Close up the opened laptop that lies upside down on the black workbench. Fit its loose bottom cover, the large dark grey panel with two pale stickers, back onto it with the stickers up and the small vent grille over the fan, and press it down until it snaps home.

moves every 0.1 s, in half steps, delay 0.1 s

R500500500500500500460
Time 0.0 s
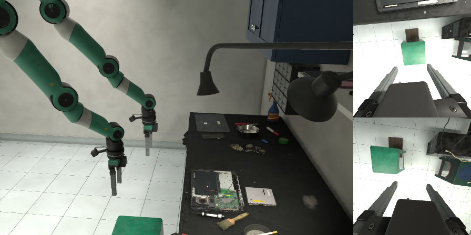C520 R442683536500600500493500400080e404579515 L469676608500600500493500400080e427571602

R522494497504500495460 L518494495502500494500
R558482491508500484460 L547488486504498482500
R592470484513500475460 L571478477507498473500
R611460475512500468500 L584472469506498468500
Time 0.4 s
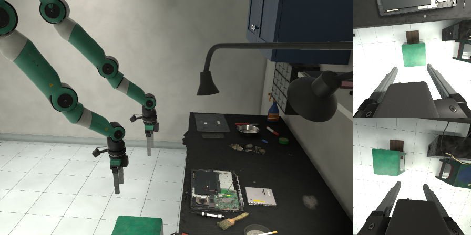C520 R446682536504600502493502400054e404579514 L472675607504600501494501400080e426571601

R616452467514500465500 L587464465507498466500
R616446460510500463500 L586458461506496464500
R613440451508500463500 L583452458504496463500
R609436443504500461500 L578448454502496463500
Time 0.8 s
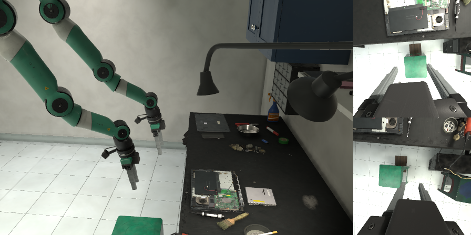C520 R464675531521597509494510401036e403581508 L485669601522597505496506400080e422574597

R605428436503500459500 L575442451499498464500
R601424430501502458500 L570438447497498463500
R593418423499502460500 L564432445495498463500
R588412417497502459500 L559426442493498462500
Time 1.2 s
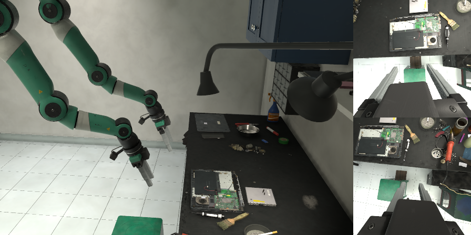C520 R480664521541591511497514401036e400583502 L497661594540592505499506400080e418578593

R580408410492504460500 L553422440493498462500
R574404404490504459500 L548416438491498463500
R567400400488506460500 L541414438489498463500
R560394395486506460500 L538408437487500462500
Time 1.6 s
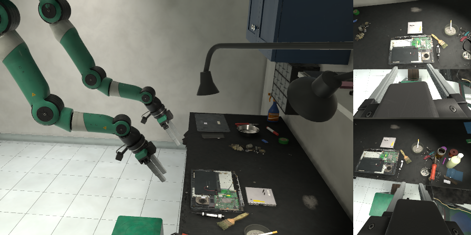C520 R492650508559580508498511401036e397585498 L505649585557582503501503400080e413581590

R548390392483506461500 L530406434487500464500
R540386391481508460500 L524402434487500464500
R527408410483506467500 L516418446488500471500
R516440440 L509446465492500480500
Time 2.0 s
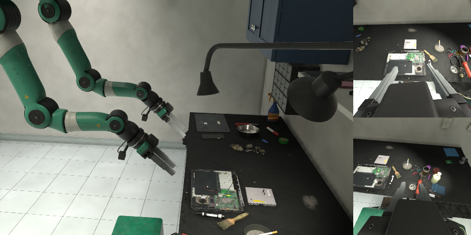C520 R500633491574567500496503400036e394586494 L510634575571570498501496400080e407583589

R507470471
hold
hold
hold
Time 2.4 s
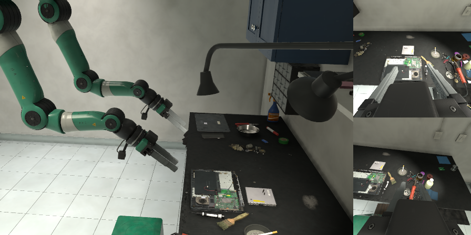C520 R501628486579562496495500400036e392587493 L511629572576565496501493400080e405584588

hold
B501502500
B503509500
B506518500
B510528500
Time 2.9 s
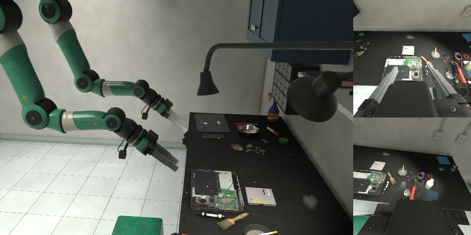C520 R502628488579561496495500400036e392587494 L511629574576565496501493400080e405584589

B514537500
B516544500
B518551500
B520557500
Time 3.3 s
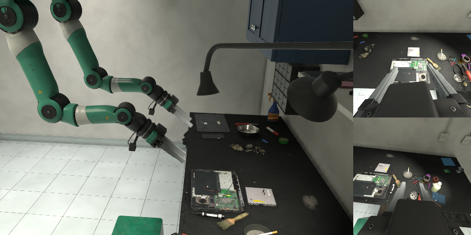C520 R509628503579561496495500400036e398587508 L518629589576565496501493400080e411584603

B522561500
B524564500
B525567500
B525568500
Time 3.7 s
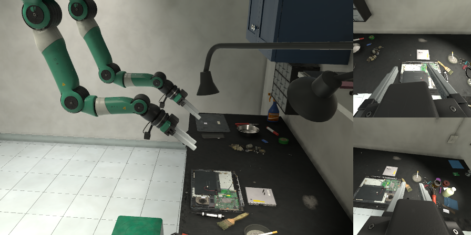C520 R522628532579561496495500400036e412587540 L531629618576565496501493400080e425584634

B524567500
B523565500
B522562500
B521558500
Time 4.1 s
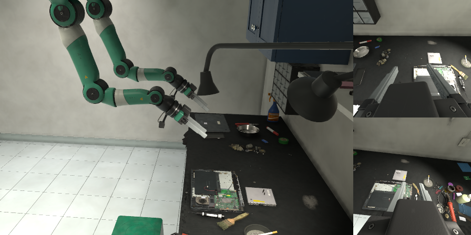C520 R532628556579561496495500400036e421587560 L541629642576565496501493400080e434584655

B519552500
B517546500
B514538500
B511530500
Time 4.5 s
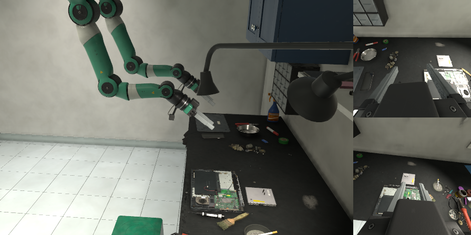C520 R541628577579561496495500400036e431587582 L551629663576565496501493400080e444584677

B507521500
B504512500
hold
hold
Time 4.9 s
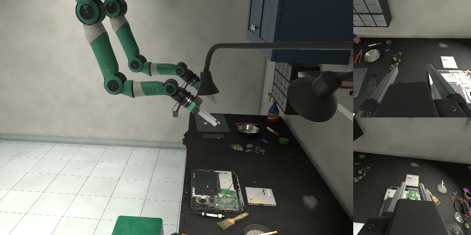C520 R544628584579561496495500400036e435587591 L554629670576565496501493400080e448584686

hold
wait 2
R500502500 L500502500
R500506500e500506500 L500506500e500506500
R500516500e500516500 L500516500e500516500
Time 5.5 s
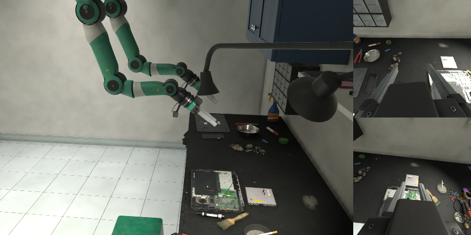C520 R544628584579561496495500400036e435587591 L554629670576565496501493400080e448584686

R500526500e500528500 L500526500e500528500
R500538500e500540500 L500538500e500540500
R500550500e500550500 L500550500e500550500
R500560500e500556500 L500560500e500556500
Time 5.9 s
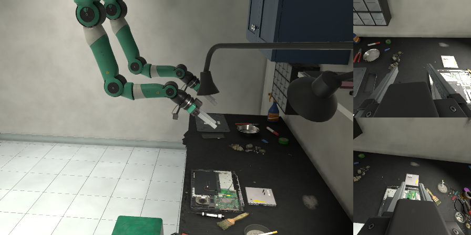C520 R544631584579561496495500400036e435590591 L554633670576565496501493400080e448587686

R500570500e500558500 L500570500e500558500
R500570500e500558500 L500570500e500558500
R500564500e500558500 L500564500e500558500
R500560500e500558500 L500560500e500558500
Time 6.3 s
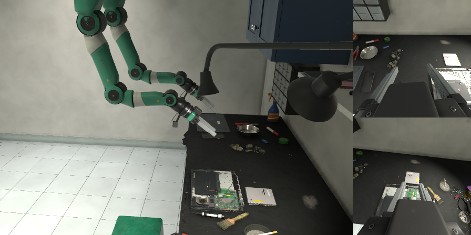C520 R544641584579561496495500400036e435598591 L554643670576565496501493400080e448596686

R500558500e500558500 L500558500e500558500
R500556500e500558500 L500556500e500558500
R500558500e500558500 L500558500e500558500
R500556500e500558500 L500556500e500558500
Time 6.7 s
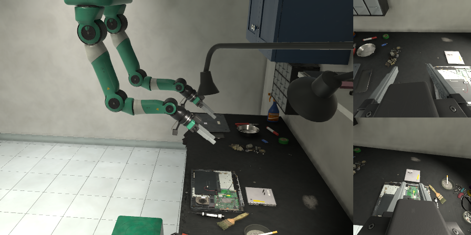C520 R544650584579561496495500400036e435607591 L554652670576565496501493400080e448605686

R500560500e500558500 L500560500e500558500
R500558500e500558500 L500558500e500558500
R500558500e500558500 L500558500e500558500
R500558500e500558500 L500558500e500558500
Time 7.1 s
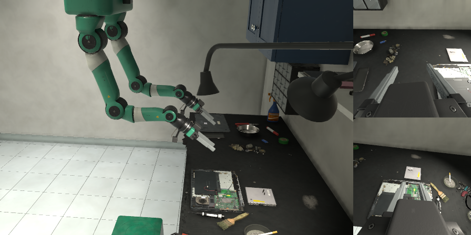C520 R544659584579561496495500400036e435616591 L554661670576565496501493400080e448614686

R500558500e500558500 L500558500e500558500
R500556500e500558500 L500558500e500558500
R500558500e500558500 L500558500e500558500
R500556500e500558500 L500556500e500558500
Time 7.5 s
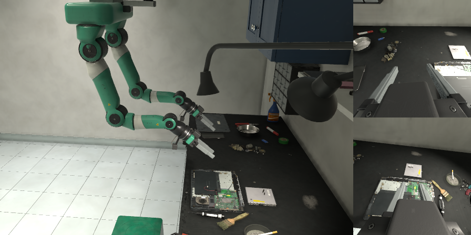C520 R544668584579561496495500400036e435625591 L554670670576565496501493400080e448623686

R500560500e500558500 L500558500e500558500
R500556500e500558500 L500556500e500558500
R500556500e500558500 L500556500e500558500
R500556500e500558500 L500556500e500558500
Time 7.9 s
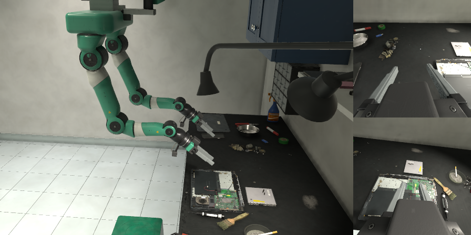C520 R544677584579561496495500400036e435634591 L554678670576565496501493400080e448631686

R500558500e500558500 L500558500e500558500
R500560500e500558500 L500560500e500558500
R500558500e500558500 L500558500e500558500
R500558500e500558500 L500558500e500558500
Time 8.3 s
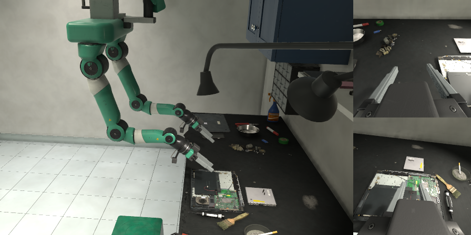C520 R544685584579561496495500400036e435643591 L554687670576565496501493400080e448640686

R500556500e500558500 L500556500e500558500
R500556500e500558500 L500556500e500558500
R500552500e500558500 L500552500e500558500
R500544500e500556500 L500544500e498556499
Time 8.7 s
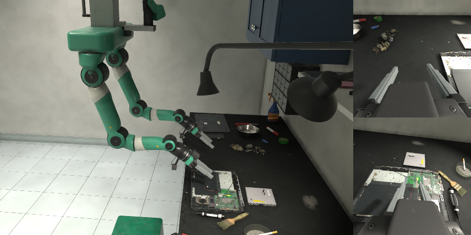C520 R544694584579561496495500400036e435652591 L554696670576565496501493400080e448649686

R500532500e500544500 L500532500e498544499
R500520500e500528500 L500520500e500528500
hold
hold
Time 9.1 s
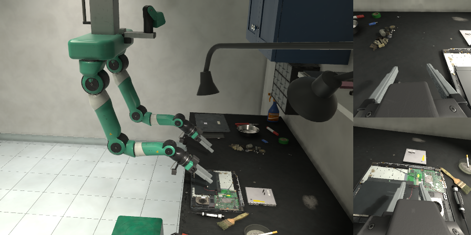C520 R544700584579561496495500400036e435659591 L554702670576565496501493400080e448656686

hold
hold
R504504499
R522520497
R544538493
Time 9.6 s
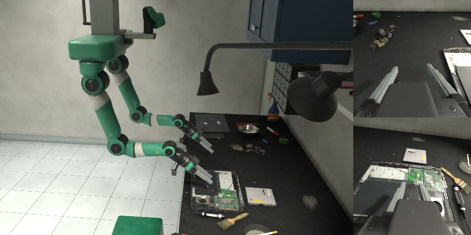C520 R544701584579561496495500400036e435659591 L554702670576565496501493400080e448657686

R551550492500502500500
R547552492
R529548495
R513540498
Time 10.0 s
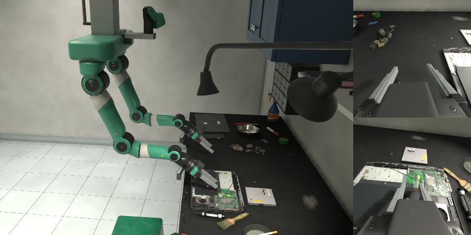C520 R551707583579561496495500400036e443657591 L554702670576565496501493400080e448657686

R504530499
R500522500
R500514500
hold
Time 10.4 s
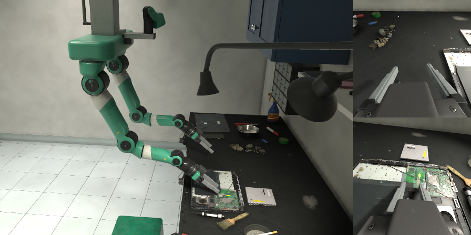C520 R553712583579561496494500400036e446655590 L554702670576565496501493400080e448657686

hold
hold
hold
R500500500500500500488
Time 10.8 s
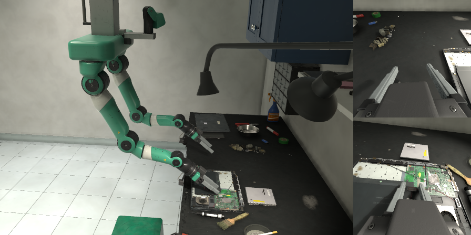C520 R553713583579561496494500400036e446655590 L554702670576565496501493400080e448657686

hold
hold
hold
hold
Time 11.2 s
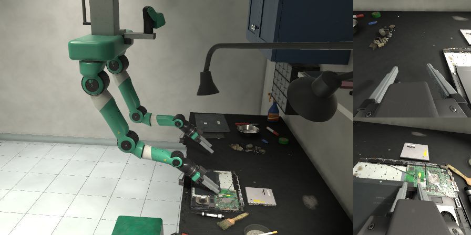C520 R553713583579561496494500400026e447655590 L554702670576565496501493400080e448657686

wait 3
R500498500
R503496497
R508496488500512500500
R514496475500526500500
R521498467500538500500
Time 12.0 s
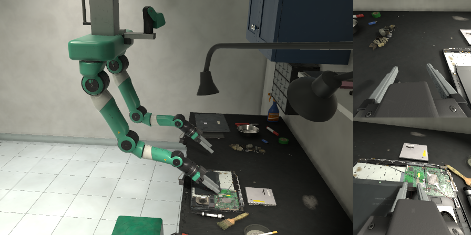C520 R553713582579562494492500400026e447655590 L554702670576565496501493400080e448657686

R524498464500540500500
R521500467500532500500
R516502476500522500500
R509506486
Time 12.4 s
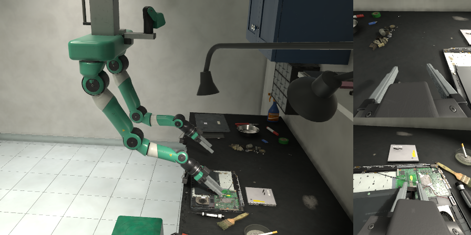C520 R557713577576562479473500404026e452652592 L554702670576565496501493400080e448657686

R502508492
R501506496500504500500
R499504497500502500505
hold
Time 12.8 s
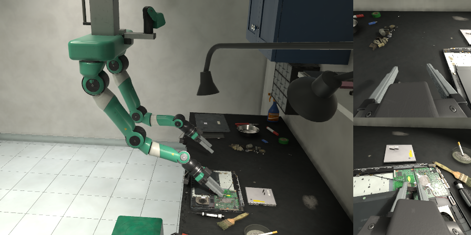C520 R557714575575562476470500405026e455650592 L554702670576565496501493400080e448657686

hold
hold
R498500499
R500492500
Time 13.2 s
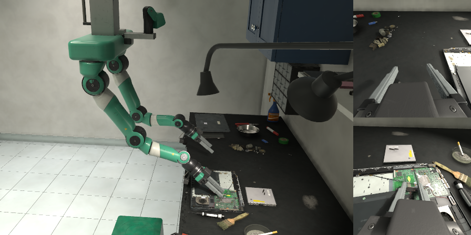C520 R557714575575561476469500405031e456650592 L554702670576565496501493400080e448657686

R500482500500500500520
R500464500500492500500
R500450506502482501535
R495450541506470502500
